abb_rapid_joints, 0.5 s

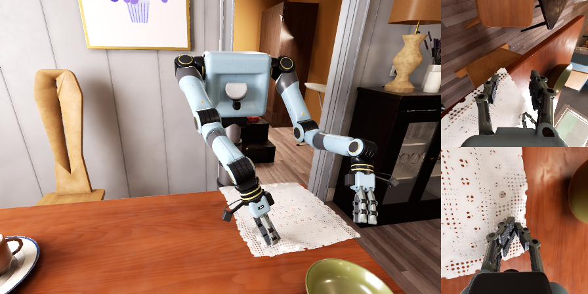R joints 57 -11 30 15 -62 -92, 707 -28 18, 33 38 -86, 93 2 37, 0. L joints 39 9 67 25 -68 -117, 704 257 53, 57 -26 -78, 72 -29 63, 61. Torso joints 407. Camera 1190 -276 527, -91 16 -38, 17 99 2
T_ROB_R: MoveAbsJ [56.9,-11.5,30.4,14.6,-62.1,-92.1], vmax, fine, tool0;
T_ROB_R: g_MoveTo 0.0;
T_ROB_L: MoveAbsJ [38.9,8.6,66.6,25.3,-68.0,-117.2], vmax, fine, tool0;
T_ROB_L: g_MoveTo 60.6;
Set_torso [407.1];

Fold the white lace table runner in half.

T_ROB_R: MoveAbsJ [57.1,-11.4,29.5,14.9,-61.6,-92.2], vmax, fine, tool0;
T_ROB_R: g_MoveTo 0.1;
T_ROB_L: MoveAbsJ [39.7,15.1,53.8,53.7,-58.6,-147.8], vmax, fine, tool0;
T_ROB_L: g_MoveTo 76.9;
